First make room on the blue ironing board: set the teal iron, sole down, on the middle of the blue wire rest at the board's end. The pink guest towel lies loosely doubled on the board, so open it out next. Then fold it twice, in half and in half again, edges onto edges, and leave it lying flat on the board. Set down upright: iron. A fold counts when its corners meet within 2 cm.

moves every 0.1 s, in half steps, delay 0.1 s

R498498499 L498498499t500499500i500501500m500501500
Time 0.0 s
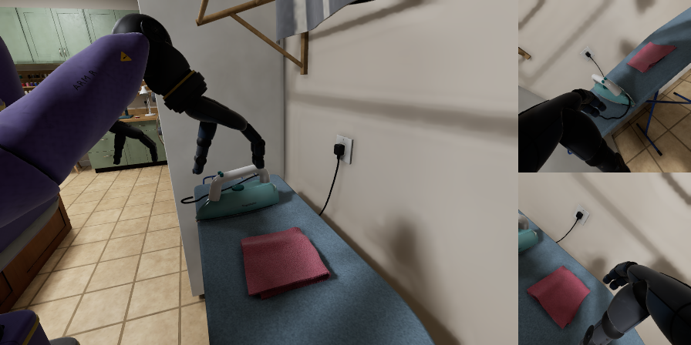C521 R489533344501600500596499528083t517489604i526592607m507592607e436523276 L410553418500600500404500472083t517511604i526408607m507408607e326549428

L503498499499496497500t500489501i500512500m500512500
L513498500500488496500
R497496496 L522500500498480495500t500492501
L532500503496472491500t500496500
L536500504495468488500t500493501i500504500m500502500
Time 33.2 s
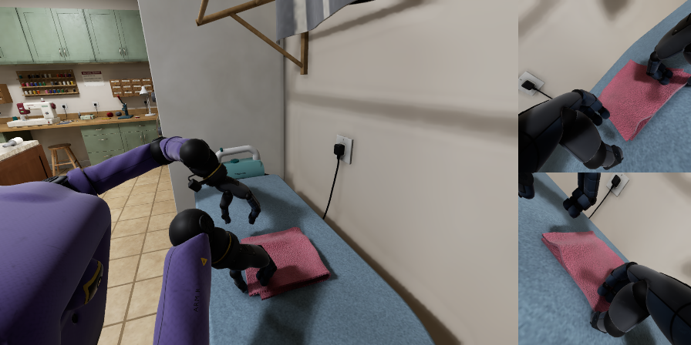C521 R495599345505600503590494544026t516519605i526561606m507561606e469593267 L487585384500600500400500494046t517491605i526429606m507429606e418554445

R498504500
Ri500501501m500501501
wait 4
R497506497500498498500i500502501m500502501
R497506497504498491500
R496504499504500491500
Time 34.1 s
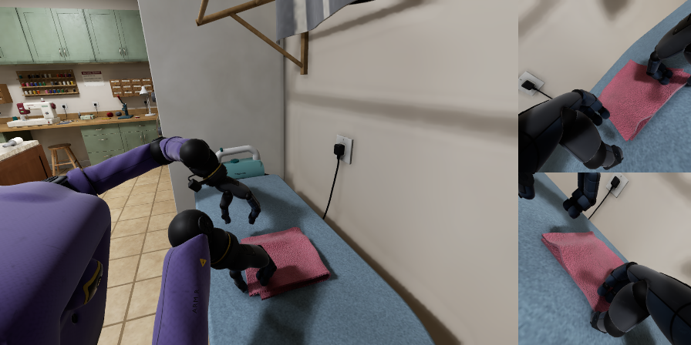C521 R495599345506600504589493544026t516519605i526561606m507561606e469593266 L487585385500600500400500494046t517491605i526429606m507429606e418554444

Ri500502501m500502501
R498504500
R498506500
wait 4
R498504500500500498500
R496504499502500490500i500503501m500503501
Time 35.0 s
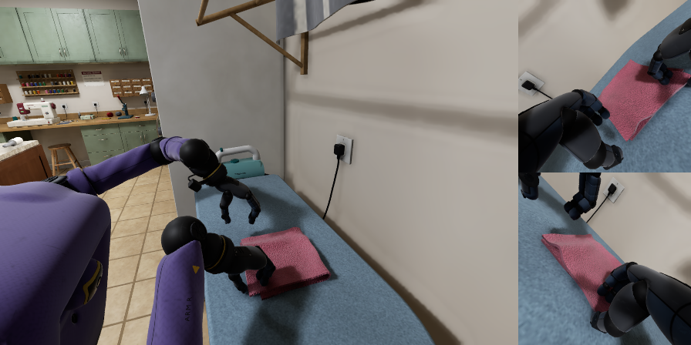C521 R495599345511599506589487544026t516519605i526561607m507561607e468594265 L487585385500600500400500494046t517491605i526429606m507429606e418554444

R496506499505500489500
hold
R500506500
Rt501499501i500501500m500501500
hold
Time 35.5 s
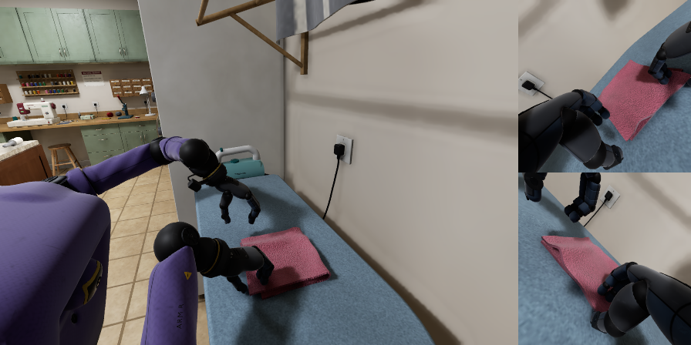C521 R495599345517598509588480544027t516520605i526563607m507563607e468595263 L487585384500600500400500494046t517491605i526429606m507429606e418554444

Ri500500499m500500499
R498506500
hold
Ri500499500m500499500
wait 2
Rt501505500i500495500m500495500
Rt500505500
Ri500495500m500495500
R500506500t500505500i500495500m500495500
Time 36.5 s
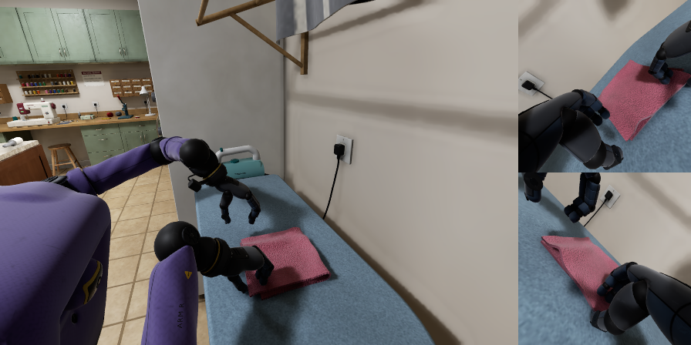C521 R495599345517598509588481544023t517521606i526559607m507559607e468595263 L487585384500600500400500494046t517491605i526429606m507429606e418554444

Rt500505500i500495500m500495500
Rt500505500i500494500m500494500
Rt500506500i500494500m500494500
Rt500506499i500493499m500493499
Rt500507499i500493499m500493499
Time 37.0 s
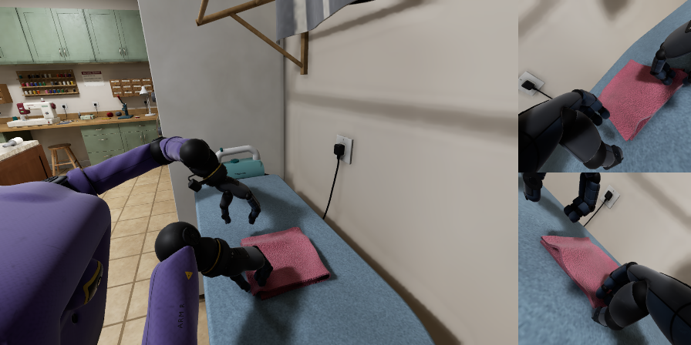C521 R495599345517598509588480543013t517526606i526555607m507555607e468595263 L487585385500600500400500494046t517491605i526429606m507429606e418554444

Rt500507499i500496499m500498499
Rt500507498i500494498m500496498
Rt501516494i500487494m500491496
Rt502524490i500481491m500488495
Rt503524489i500481490m500488495
Rt502515492i500487493
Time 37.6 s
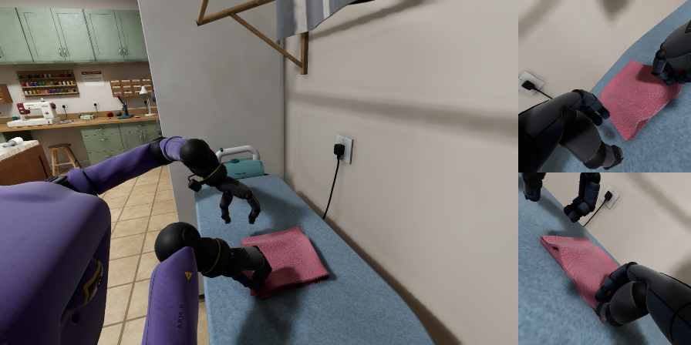C521 R495599345518598509588480543000t517539603i526547605m507547605e468595263 L487585385500600500400500494046t517491605i526429606m507429606e418554445

Rm500495498
Rt502513494
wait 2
Ri500487494m500494498
R500490500t502513493
R503478503497500505500i500487493
R507464504494500509500t502514493i500487493m500494497
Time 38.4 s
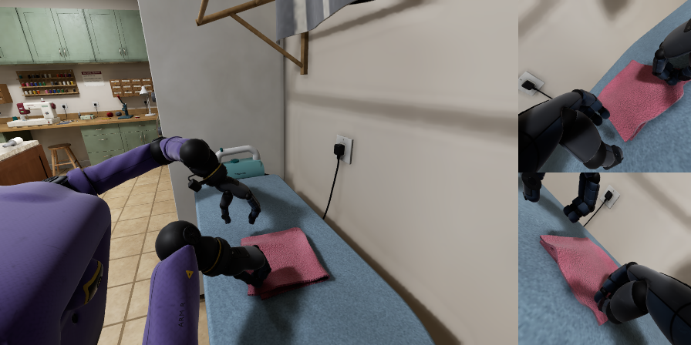C521 R496598345517598509588481544000t517541602i526545605m507545605e468595263 L487585385500600500400500494046t517491605i526429606m507429606e418554444

R511452507494500509500i500487493
R511452507496500509500
R507466506497500505500
hold
hold
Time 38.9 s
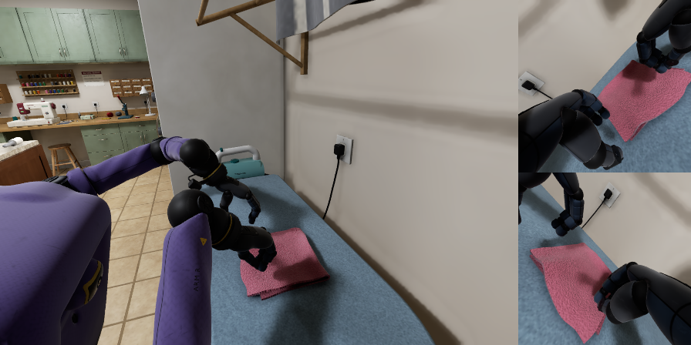C521 R498589347510599504589489544000t517541603i526545605m507545605e471587269 L487585385500600500400500494046t517491605i526429606m507429606e418554444

R494502499
R492506500500502498500t502509496i500492496m500498499
R492508500500504498500t500491501i500507500m500509501
R492508500500504498500t499476503i500519502m500521502
R490508500502504499500t499475503i500522502m500519502
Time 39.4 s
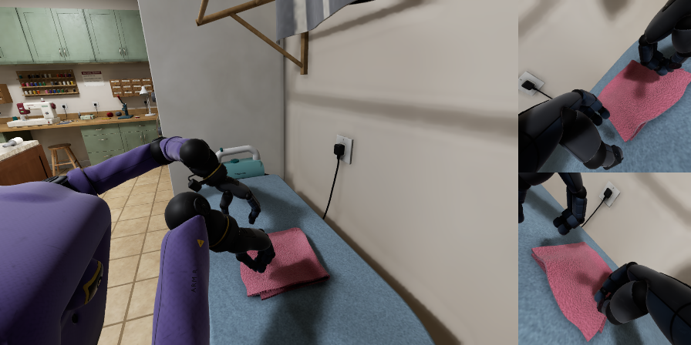C521 R497590347511599504590488543000t517538603i526549605m507549605e470588270 L487585385500600500400500494046t517491605i526429606m507429606e418554444

R490510500t499477502i500517501m500515501
R492510498500502498500t500488500i500508500m500508500
R492508500500504498500
R490508500t501498500
R490508500500502500500
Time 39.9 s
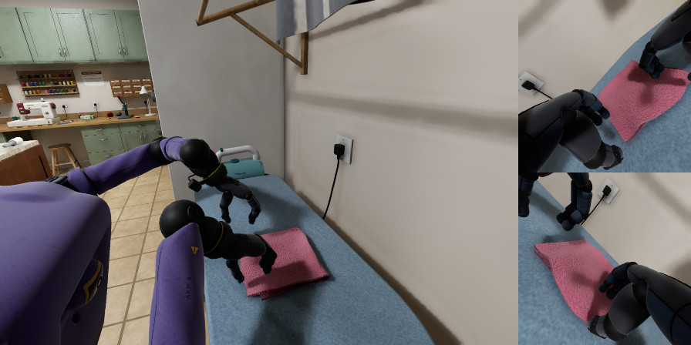C521 R495594347512599505591487540041t516512605i526569607m507569607e470591269 L487585385500600500400500494046t517491605i526429606m507429606e418554445

R492508498500504498500
R494506501
hold
hold
R496498499
hold
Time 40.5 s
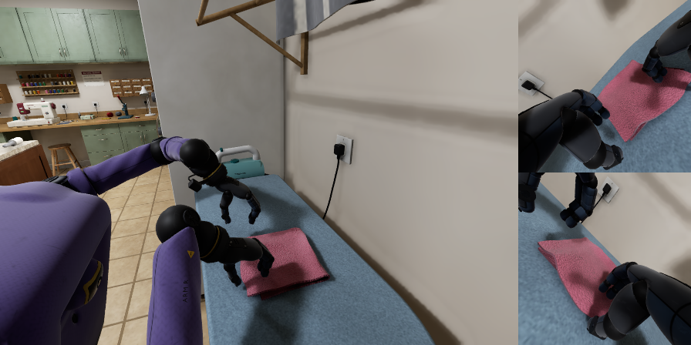C521 R494596347513599505591486538041t517512606i526569607m507569607e469592269 L487585385500600500400500494046t517491605i526429606m507429606e418554444

hold
R500504500
R500512500502502500500
R500514500
R500512500
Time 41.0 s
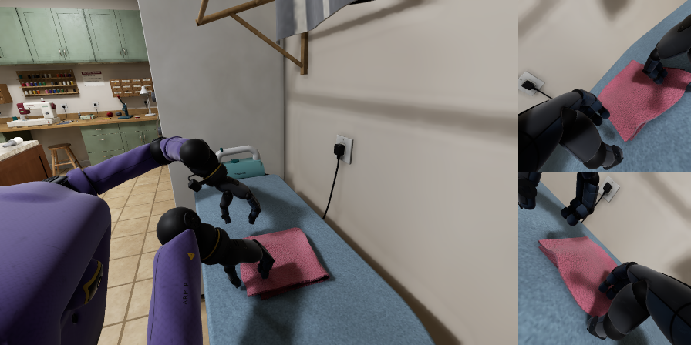C521 R494597347513599505592486537041t517512606i526569607m507569607e469593269 L487585385500600500400500494046t517491605i526429606m507429606e418554444

R500508500
R498506500
R498508500
hold
R500506500i500499499m500499499
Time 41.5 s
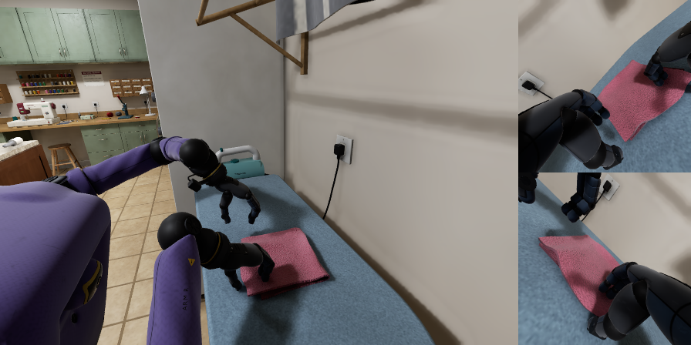C521 R494599347513599506592486537041t517512606i526569607m507569607e469594268 L487585385500600500400500494046t517491605i526429606m507429606e418554444

hold
R498504500t500501500
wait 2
R498504500498500501500
R498506500497500505500
R498504500496500507500i500500501m500500501
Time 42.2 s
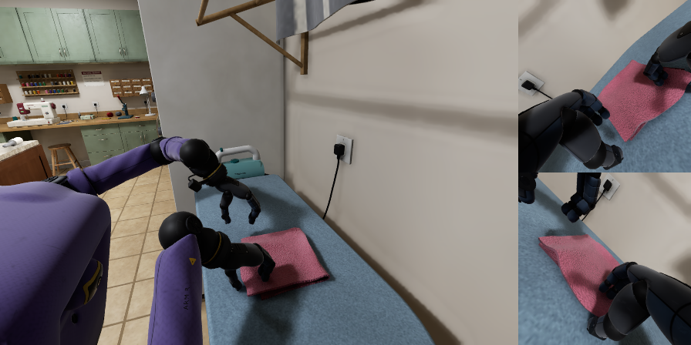C521 R494599347512599505592487537041t517512605i526568606m507568606e469594269 L487585385500600500400500494046t517491605i526429606m507429606e418554444

R498504500
R498504500t500501500
hold
R498506500t500499500
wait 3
R496506499500500500500t500505500i500495500m500495500
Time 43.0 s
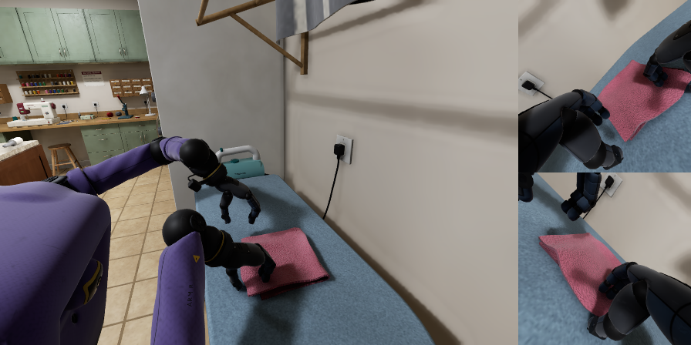C521 R494599347510599504592489537040t517512605i526568607m507568607e469594269 L487585385500600500400500494046t517491605i526429606m507429606e418554444

R496506499501500496500
R496506499501500496500i500495500m500495500
R497508497501500496500t500505500i500494500m500494500
R499508498501500496500i500494500m500494500
R498510500501500496500i500494500m500494500
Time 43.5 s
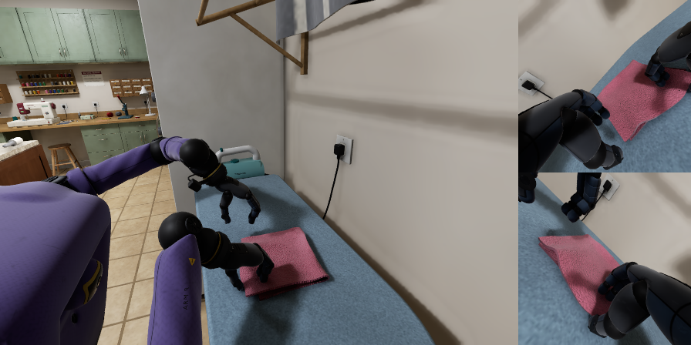C521 R494599347513599506592485537034t517514606i526564607m507564607e469595269 L487585385500600500400500494046t517491605i526429606m507429606e418554444

R498510500501500494500t500505500i500494500m500494500
R498510500501500494500i500494499m500494499
R499512498501500494500t500506500i500493499m500493499
R499514498501500494500i500494500m500494500
R500514498501500494500t500507500i500494500m500494500
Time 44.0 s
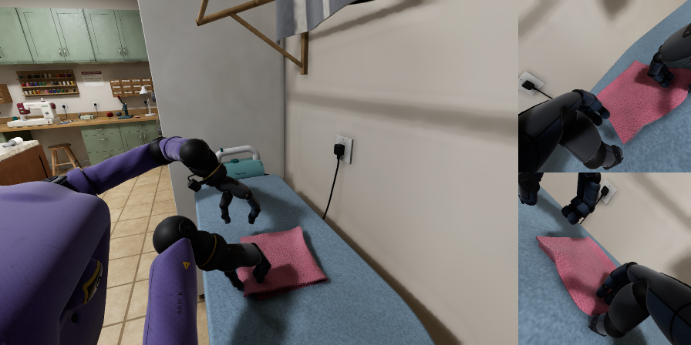C521 R494598347518598508591480537025t516515606i526556607m507556607e468595267 L487585385500600500400500494046t517491605i526429606m507429606e418554444

Rt500507500i500495500m500495500
R502516500t500508499i500494499m500494499
R500516500499500498500t500509499i500494499m500494499
R500516498i500494499m500494499
R500516498t501508500i500494500m500494500
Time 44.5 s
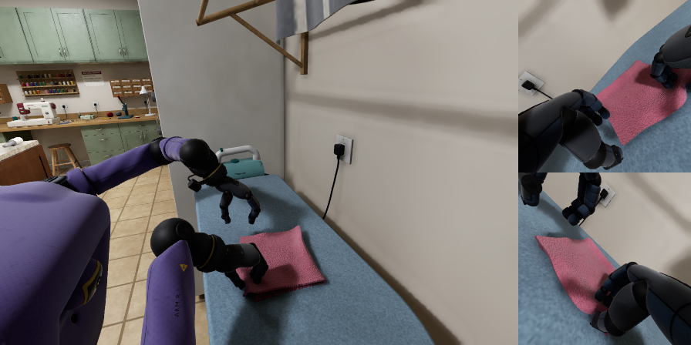C521 R494599347520598509590478537014t516520606i526550607m507550607e468596267 L487585385500600500400500494046t517491605i526429606m507429606e418554444

Ri500494500m500494500
Rt500507500i500498500m500500499
Rt500508499i500499499m500500499
Rt500509498i500494497m500495498
Rt501517495i500487495m500491497
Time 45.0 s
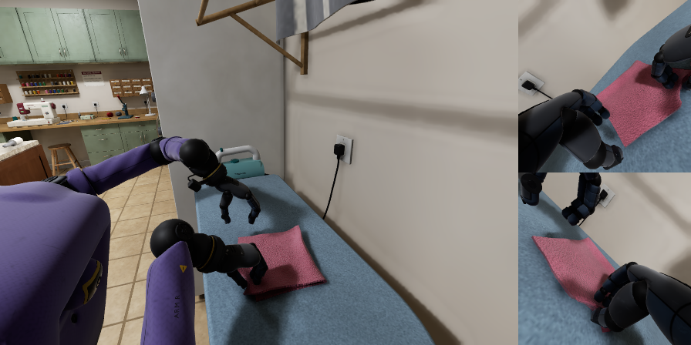C521 R494599347521597509590477537009t517524606i526549607m507549607e468596267 L487585384500600500400500494046t517491605i526429606m507429606e418554444

Rt502525491i500481491m500487495
Rt503527489i500480489
hold
hold
R495512497m500488495
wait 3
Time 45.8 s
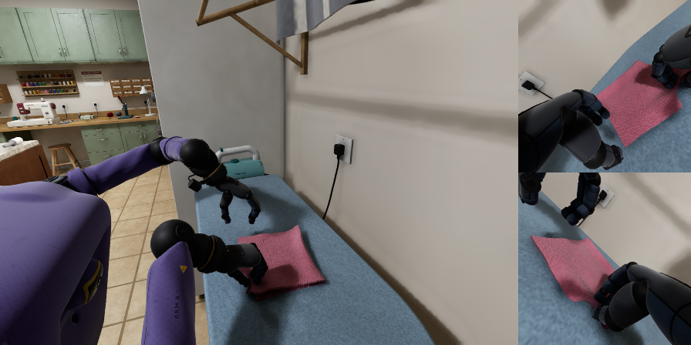C521 R495599347522597510590476537004t517528605i526547607m507547607e468596267 L487585385500600500400500494046t517491605i526429606m507429606e418554444

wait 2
R498500500
R503484503496498507500
R505472503496496509500
R507462504496496507500i500481489
R507464506497496505500m500488494
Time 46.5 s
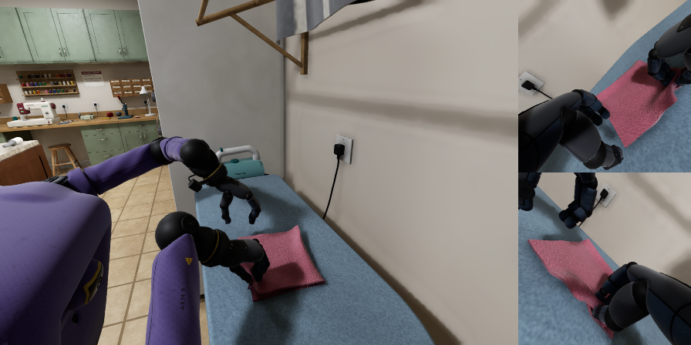C521 R496596348518598508590481538002t517528605i526546607m507546607e469594268 L487585385500600500400500494046t517491605i526429606m507429606e418554444

R505470505
R502482500500498502500 L498498500
R500492500
hold
hold
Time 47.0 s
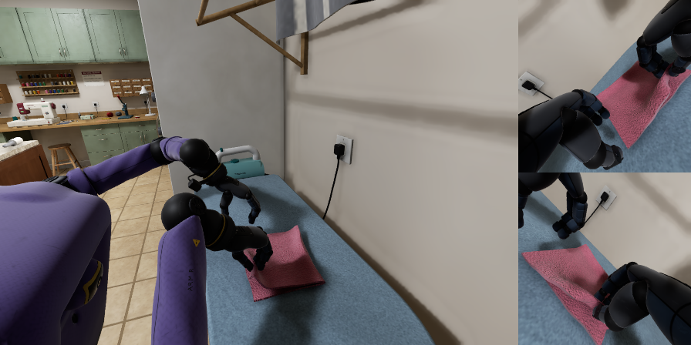C521 R497590349514599507590484541002t518528605i526546607m507546607e470589271 L487585385500600500400500494046t517491605i526429606m507429606e418554444

hold
hold
hold
R498500501
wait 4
R513482505500500498500
R530462511501498494500
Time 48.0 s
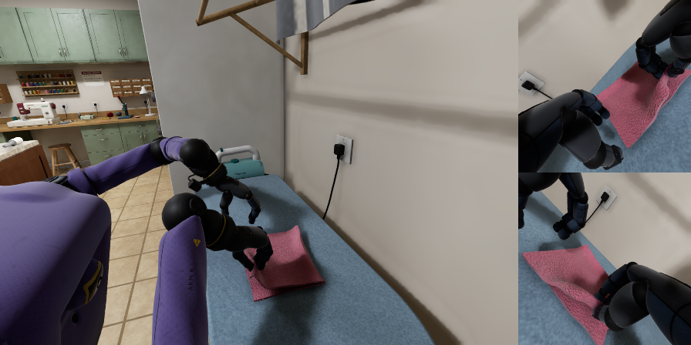C521 R497590349514599507590484541002t518528605i526546607m507546607e470590271 L487585385500600500400500494046t517491605i526429606m507429606e418554444

R543442516502498492500
R553432520504498491500
R560426524504496491500
R564430527505496489500e503450530
R570446535507498485500
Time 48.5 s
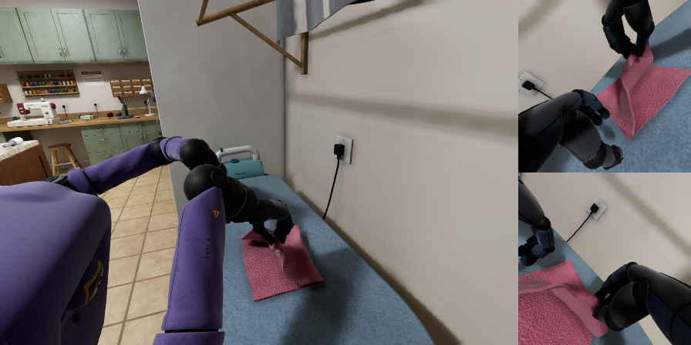C521 R510575354520597509588478542002t518528605i526546607m507546607e472580278 L487585384500600500400500494046t517491605i526429606m507429606e418554444

R576470542508498483500
R579498549508500481500
R577518550511500480500
R566532544508500481500
R555540537508500483500
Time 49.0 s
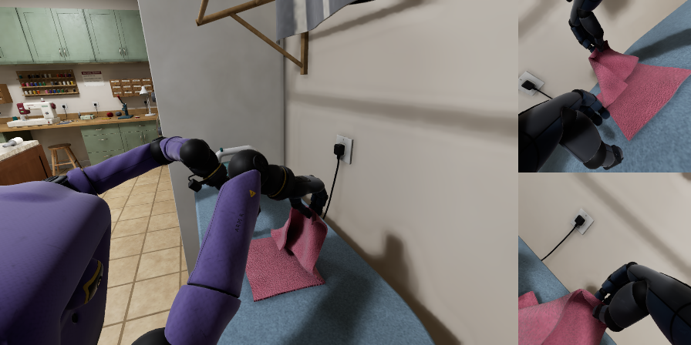C521 R531570366534593517583462541002t518529605i526546607m507546607e471575288 L487585385500600500400500494046t517491605i526429606m507429606e418554444

R544546531507500487500
R535552525505500489500
R532554522505500489500
R528552519504500491500
R523544516504500493500
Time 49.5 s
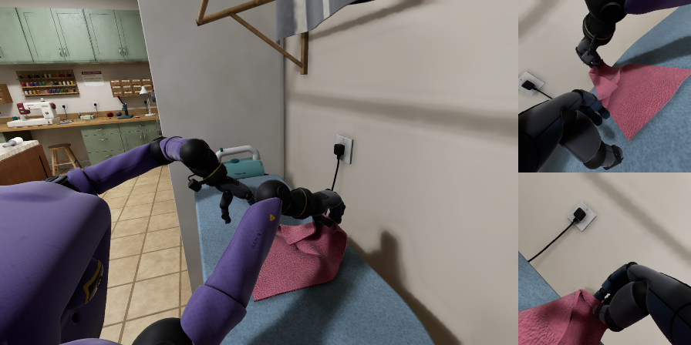C521 R544583375544587521578451539002t517529605i526546607m507546607e469581295 L487585385500600500400500494046t517491605i526429606m507429606e418554444

R516534512503500495500
R507518504
R500504500
hold
hold
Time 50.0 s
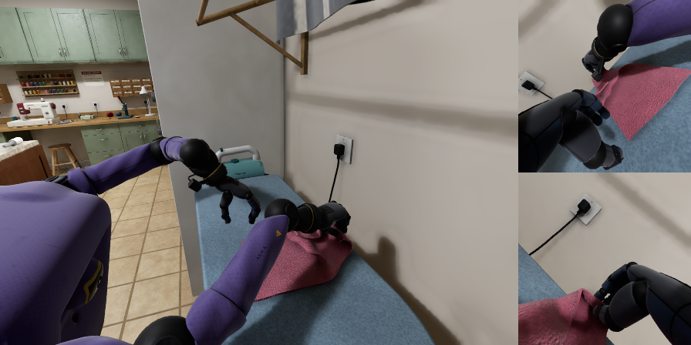C521 R549590378547585523576447538002t517529605i526546607m507546607e468584299 L487585385500600500400500494046t517491605i526429606m507429606e418554444

hold
hold
R497496497
R497494497
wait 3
Rt502520492i500485491m500491495
Rt500505498i500500497m500505499
Rt499487501i500517500m500518500
Rt499481501i500520499m500522499
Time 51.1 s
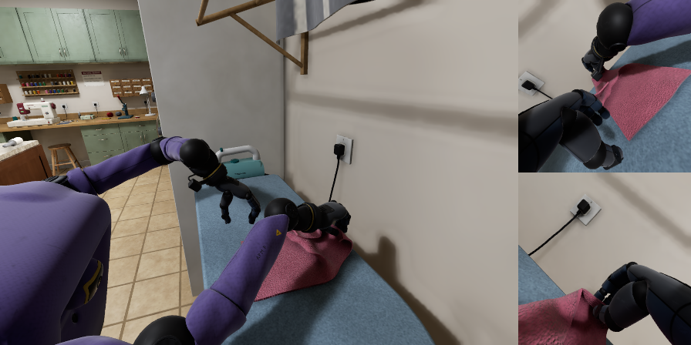C521 R549590378547585523576447538003t517529605i526547607m507547607e468584299 L487585385500600500400500494046t517491605i526429606m507429606e418554444

Rt500478501i500522499m500519499
Rt500488500i500512499m500512499
hold
Ri500501500m500501500
R497498497
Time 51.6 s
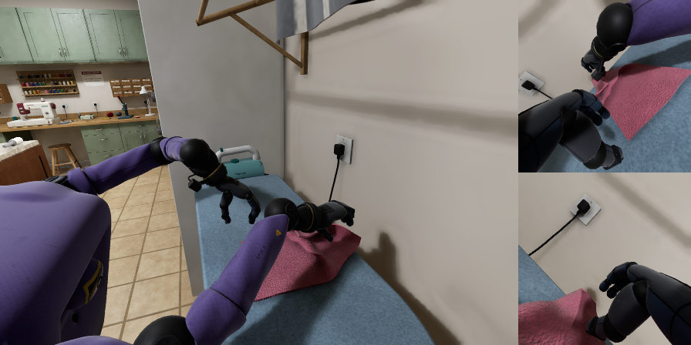C521 R549590378547585523576447538046t517509606i526571606m507571606e468584299 L487585385500600500400500494046t517491605i526429606m507429606e418554444

hold
Rt500501500
hold
R495488497
R489470493499500504500e505480497
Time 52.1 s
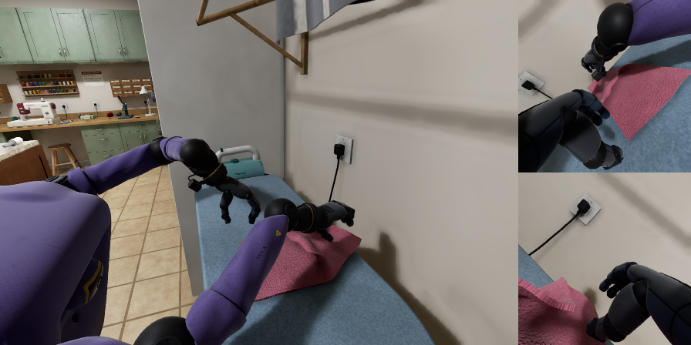C521 R549590378547585523576447538046t517509605i526571606m507571606e468584299 L487585385500600500400500494046t517491605i526429606m507429606e418554444

R480456487498500508500e508472492
R472450479495500511500
R458454468493498513500
R442464456492498517500
R431478445492498519500
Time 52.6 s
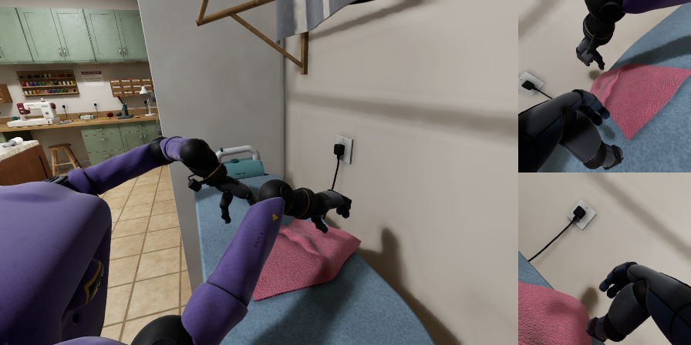C521 R543580373541589520580454540045t517510605i526571606m507571606e470579294 L487585385500600500400500494046t517491605i526429606m507429606e418554445

R424484439489496520500
R422488437489496520500
R420488438489496520500e503496449
R419494440489496522500e503496453
R419500442489498522500e499502459
